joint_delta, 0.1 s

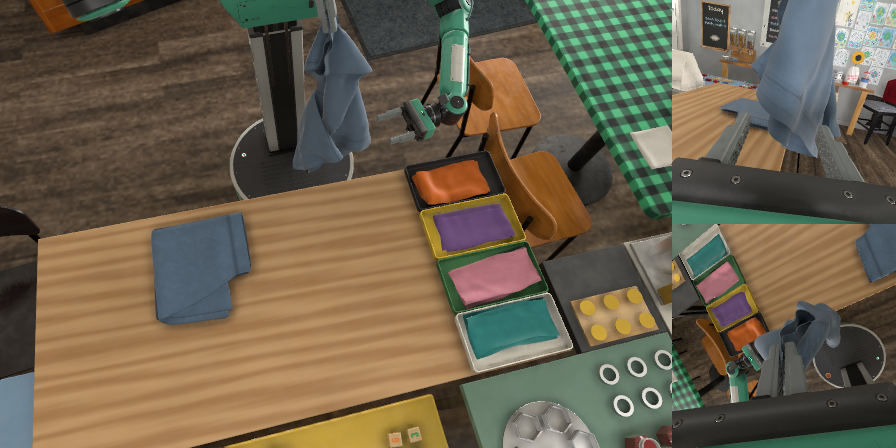R joints 121 17 -78 104 106 -95 -70, 461 36 661, 30 12 -95, -29 -93 -21, 4. L joints -5 47 -16 104 139 -62 81, 442 215 247, 13 -99 5, -99 -13 0, 70. Torso joints 811. Base. Camera 1132 -151 1293, -39 13 -91, 26 97 3

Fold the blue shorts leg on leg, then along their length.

R500500501500501500501498 B500500500
